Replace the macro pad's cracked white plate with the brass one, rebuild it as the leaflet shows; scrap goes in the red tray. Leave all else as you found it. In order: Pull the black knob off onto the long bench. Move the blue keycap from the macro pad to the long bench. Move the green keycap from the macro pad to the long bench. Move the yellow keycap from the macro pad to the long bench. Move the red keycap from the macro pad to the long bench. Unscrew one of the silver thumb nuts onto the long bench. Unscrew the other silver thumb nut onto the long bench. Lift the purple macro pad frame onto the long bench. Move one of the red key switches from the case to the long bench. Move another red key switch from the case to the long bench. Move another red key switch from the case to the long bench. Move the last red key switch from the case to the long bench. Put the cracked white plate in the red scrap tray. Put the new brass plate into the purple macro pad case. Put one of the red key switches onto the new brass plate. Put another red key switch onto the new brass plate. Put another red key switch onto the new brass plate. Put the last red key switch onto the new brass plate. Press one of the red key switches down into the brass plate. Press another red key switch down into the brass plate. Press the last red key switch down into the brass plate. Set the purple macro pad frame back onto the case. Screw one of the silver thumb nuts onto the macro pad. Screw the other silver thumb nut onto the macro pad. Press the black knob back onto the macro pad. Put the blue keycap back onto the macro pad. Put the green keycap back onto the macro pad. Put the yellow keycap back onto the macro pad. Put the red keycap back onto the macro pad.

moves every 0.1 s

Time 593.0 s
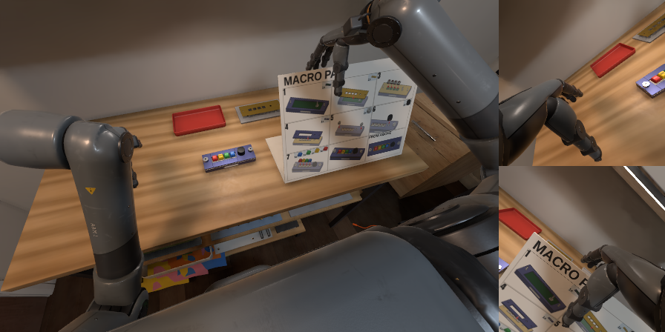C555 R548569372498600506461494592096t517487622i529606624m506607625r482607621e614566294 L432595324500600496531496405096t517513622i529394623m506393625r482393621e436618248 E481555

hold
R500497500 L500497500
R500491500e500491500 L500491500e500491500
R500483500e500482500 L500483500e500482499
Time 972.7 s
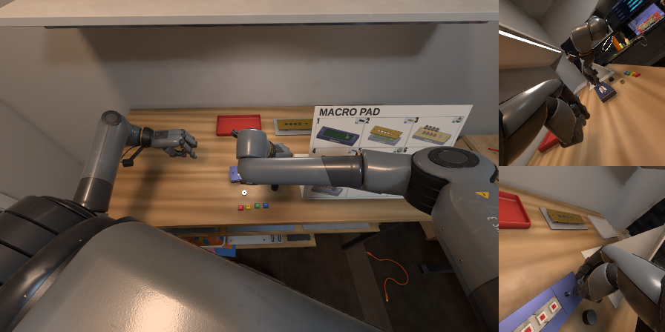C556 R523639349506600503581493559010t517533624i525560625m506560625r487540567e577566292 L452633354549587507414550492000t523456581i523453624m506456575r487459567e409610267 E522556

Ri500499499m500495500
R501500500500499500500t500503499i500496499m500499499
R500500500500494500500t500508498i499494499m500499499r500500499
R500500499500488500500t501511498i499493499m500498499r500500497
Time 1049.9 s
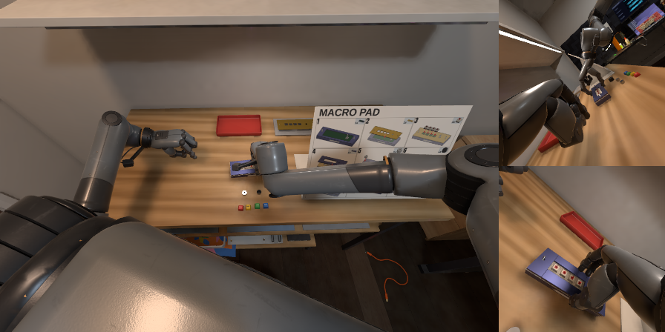C556 R508642353500600509485491598048t517514624i526578624m506579624r486543556e587561290 L452633354549587507414550492000t523456581i523453624m506456575r487459567e410610267 E522556

R500501500t500498500i500502500m500502500
Rt500498500i500502500m500502500
Rt500497500i500503500m500503500
Rt500493500i501507500m500507500r500498504
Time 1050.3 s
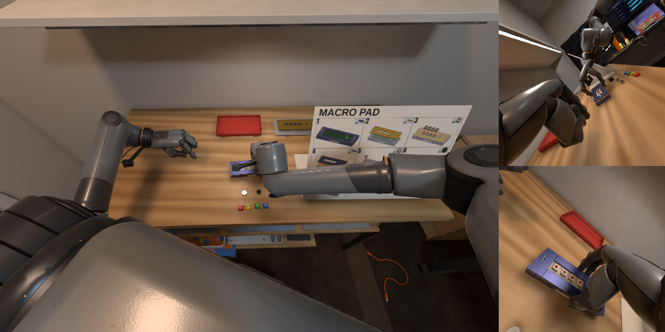C556 R508643353500600509485491598053t517511624i527581625m506581625r486543556e587561290 L452633354549587507414550492000t523456581i523453624m506456575r487459567e409610267 E522556

Rt500494500r500497506
Rt500496500r500497507
Rt500499500r500499506
Rr500500504
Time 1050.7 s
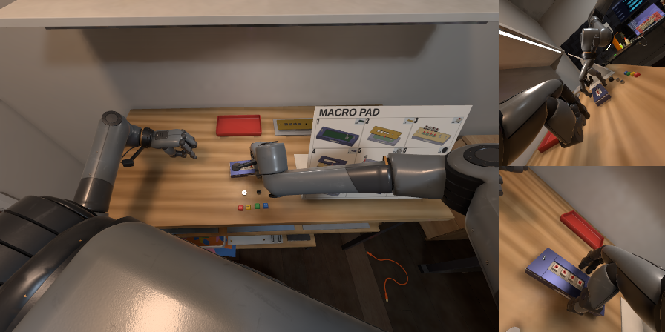C556 R508643353500600509485491598065t517506624i527587625m506587625r487540564e587561290 L452633354549587507414550492000t523456581i523453624m506456575r487459567e409610267 E522556

Rr500500503
hold
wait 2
R498501499
R497501500
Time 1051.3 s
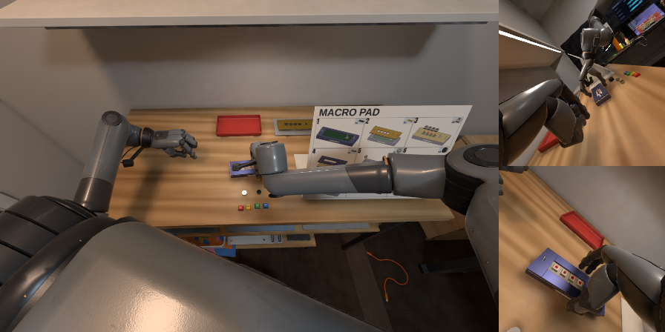C556 R507643353500600509485491598065t517506624i527587624m506587625r487540567e586562290 L452633354549587507414550492000t523456581i523453624m506456575r487459567e409610267 E522556

R496501500
R496501500
R496502499
hold
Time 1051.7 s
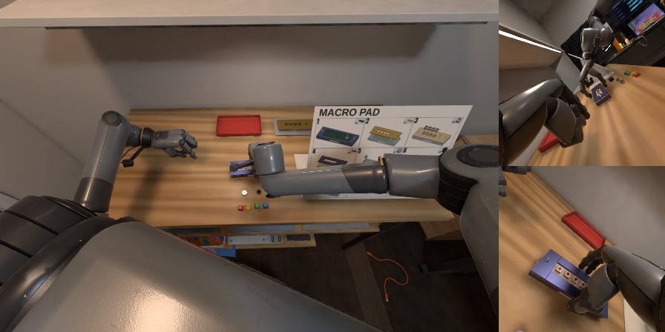C556 R506643353500600509485491598065t517506624i527587624m506587625r487540567e585562290 L452633354549587507414550492000t523456581i523453624m506456575r487459567e409610267 E522556

R499501499
hold
R500500500
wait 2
Rt500503500i499494500m500495500
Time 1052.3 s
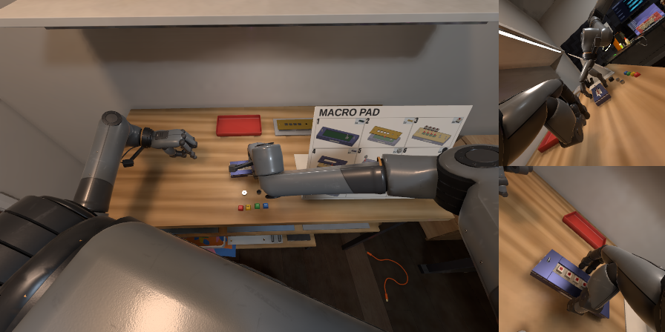C556 R505644353500600509485491598065t517506624i527587624m506587625r487540567e585563290 L452633354549587507414550492000t523456581i523453624m506456575r487459567e409610267 E522556

hold
Rt500504500m500495500
Rt500503500i500495500m500495500
Rt500503500i500499500m500495500
Rt500499500m500499500
Rt500504500i500498500m500499500r500500499
Rt500508500i500496500m500497499r500500497
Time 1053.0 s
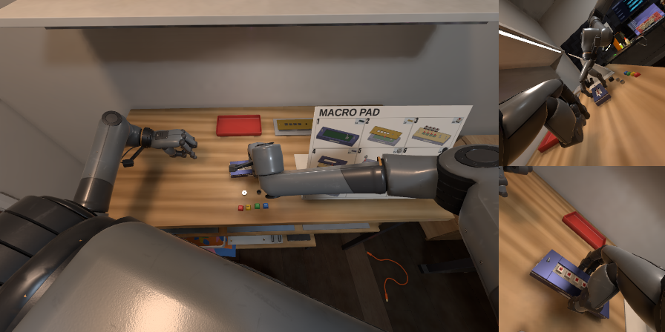C556 R505644353500600509485491598056t517509624i527581625m506582625r487540567e585563290 L452633354549587507414550492000t523456581i523453624m506456575r487459567e409610267 E522556

Rt501510499i500495500m500495499
Rr500500497
Rt501510499i499493499m500494499r500500497
Rm500493499r500500497
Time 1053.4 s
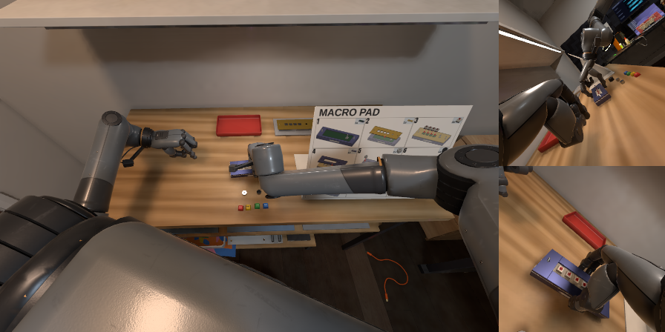C556 R505644353500600509485491598053t517511624i527580625m506581625r487540562e585563290 L452633354549587507414550492000t523456581i523453624m506456575r487459567e409610267 E522556

Rr500500497
Rr500500497
hold
Rm500494499r500501498
hold
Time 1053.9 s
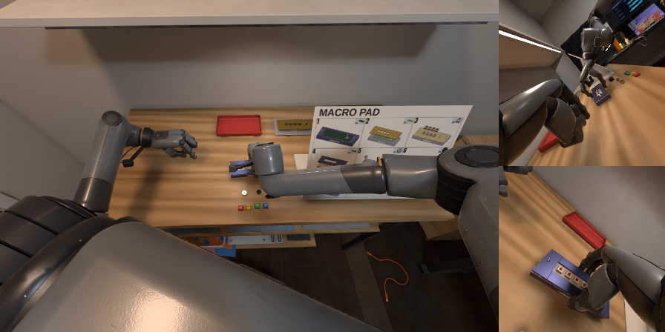C556 R505644353500600509485491598053t517511624i527580624m506581625r487541558e585563290 L452633354549587507414550492000t523456581i523453624m506456575r487459567e409610267 E522556

hold
R500499499r500501499
R500498499
R500497499
R500497499r500501499
R500497499
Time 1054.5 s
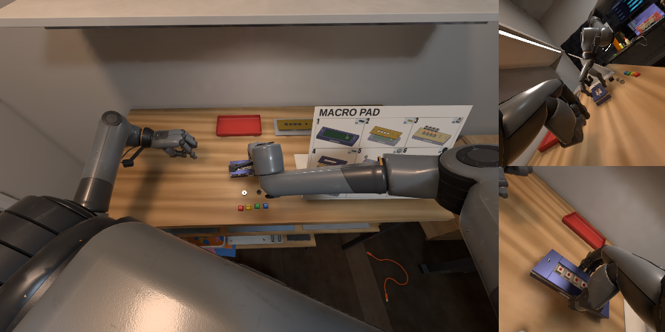C556 R505643353500600509485491598053t517511624i527580624m506580625r487542557e585562290 L452633354549587507414550492000t523456581i523453624m506456575r487459567e409610267 E522556

hold
R500498500
hold
hold
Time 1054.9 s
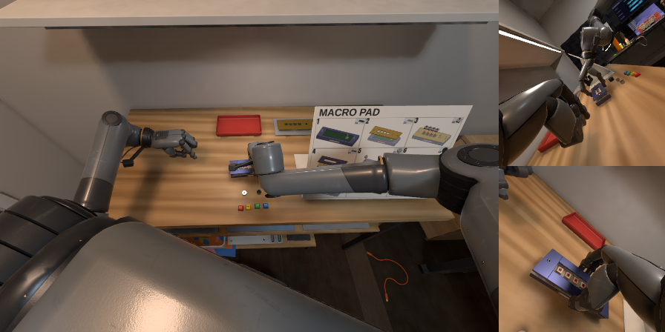C556 R505642353500600509485491598052t517511624i527579624m506580625r486543557e585562290 L452633354549587507414550492000t523456581i523453624m506456575r487459567e409610267 E522556

hold
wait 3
R500498500500499499500
R500497500500499498500
R500497500
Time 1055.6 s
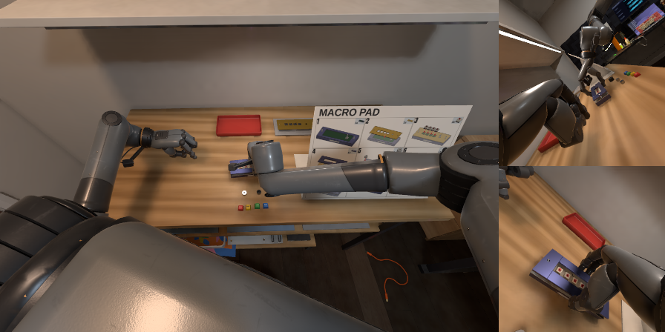C556 R505642353501600509484492598052t517511624i527579624m506580625r486543557e585561291 L452633354549587507414550492000t523456581i523453624m506456575r487459567e409610267 E522556

R500497500
R500496500
R500496500
hold
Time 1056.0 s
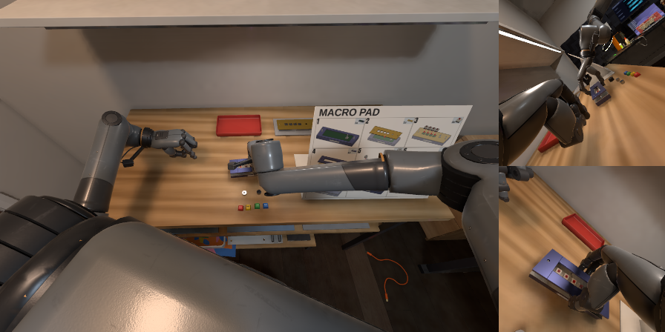C556 R505640353501600509484492598052t517511624i527579624m506580625r486543557e585561291 L452633354549587507414550492000t523456581i523453624m506456575r487459567e409610267 E522556

hold
R500499500
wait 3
R500496499
R500493499
R500489497e502490501
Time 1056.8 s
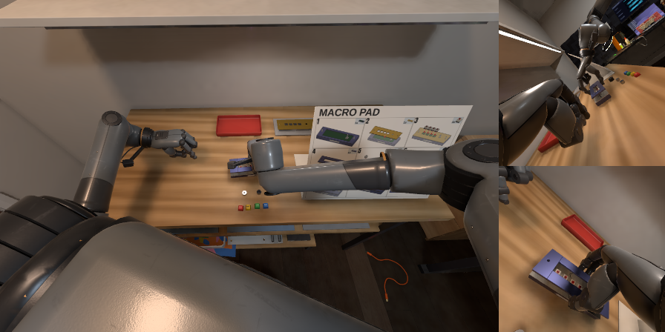C556 R505639353501600509484492598052t517511624i527579624m506580625r486543557e585560291 L452633354549587507414550492000t523456581i523453624m506456575r487459567e409610267 E522556

R500487494
R500490489
R499495485501501500500t499510500i500495500
R499498483501502500500
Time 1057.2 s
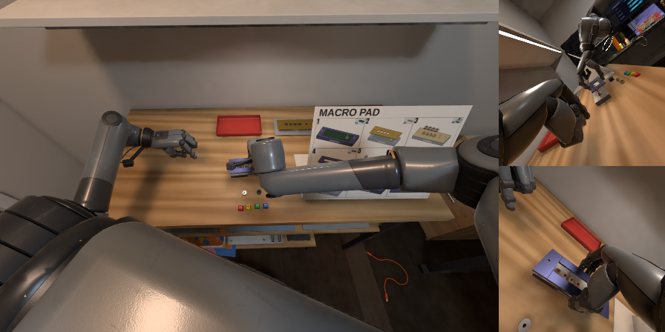C556 R505635349501600510484491598052t517511624i527579624m506580625r486543557e587557290 L452633354549587507414550492000t523456581i523453624m506456575r487459567e409610267 E522556

R499500482501502500500
R499501482
R499500482501501500500e502501499
R499500482501502500500t502510499e502500500
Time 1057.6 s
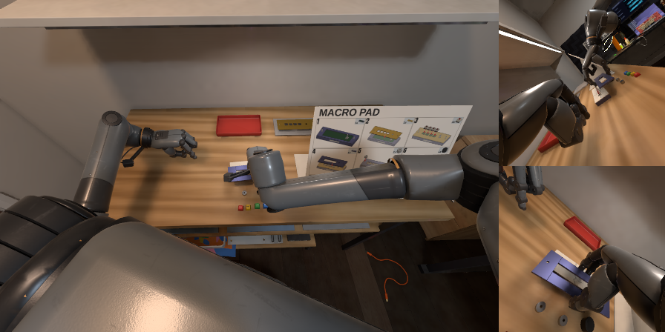C556 R505635341501599511487489599052t515511624i526579625m506580625r486543557e589558289 L452633354549587507414550492000t523456581i523453624m506456575r487459567e409610267 E522556

R498500483501502500500
R498499483501501500500
R499499483501501500500
R499500483501501500500
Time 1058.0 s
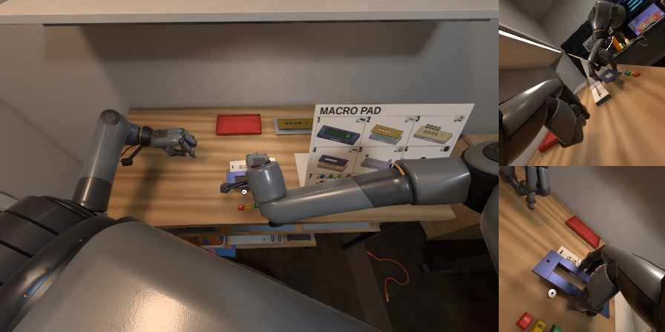C556 R504633334501599513489487599052t517511624i526579625m506580625r486543557e590558289 L452632354549587507414550492000t523456581i523453624m506456575r487459567e409610267 E522556

R499500483501502500500
R498500484501502500500
R498500483501501500500e498502500
R498502483501501500500e498502500
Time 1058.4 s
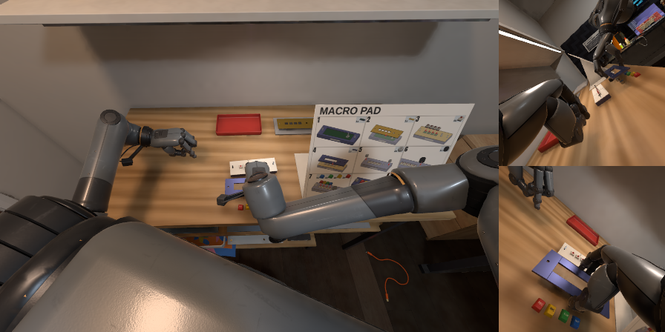C556 R504634327501599515491486599052t517511624i526579625m506580625r486543557e590560288 L452632354549587507414550492000t523456581i523453624m506456575r487459567e409610267 E522556

R499506485
R499511490500501500500
R500515495
R500514498
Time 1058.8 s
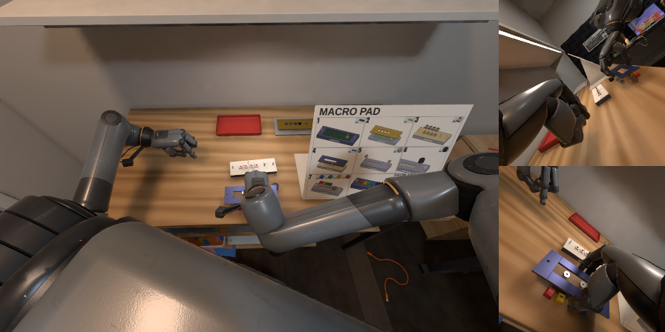C556 R503638323502599515493485599052t517511624i526579625m506580625r486543557e589564288 L452633354549587507414550492000t523456581i523453624m506456575r487459567e409610267 E522556

R499512498
R499508498
R500505499
hold
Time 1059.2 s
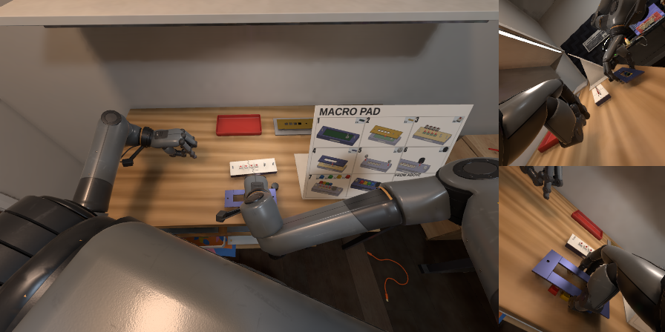C556 R503642322502599515493485599052t517511624i526579625m506580625r486543557e588567287 L452633354549587507414550492000t523456581i523453624m506456575r487459567e409610267 E522556

hold
hold
R500500499
R500501499
R500503499
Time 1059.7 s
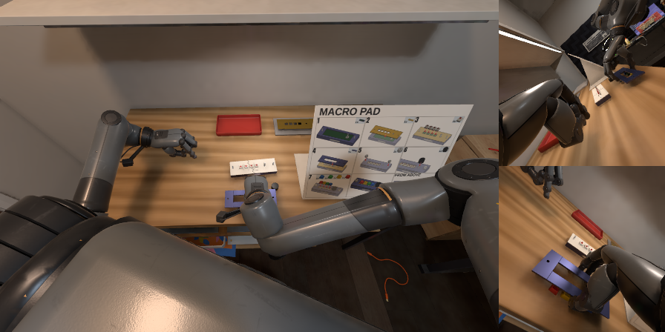C556 R503643322502599515493485599052t517511624i526579625m506580625r486543557e588567287 L452633354549587507414550492000t523456581i523453624m506456575r487459567e409610267 E522556

R501503500
R501503499e499498501
R501503499
hold
